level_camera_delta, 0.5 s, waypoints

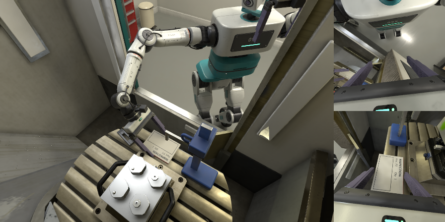R -54 714 356, 54 77 -34, -54 0 -84, 112. L 407 378 644, 0 100 0, 98 0 18, 128. Camera 732, -2 80 60, 100 2 0

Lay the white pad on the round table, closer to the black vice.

R500500500500500500484 L500500500
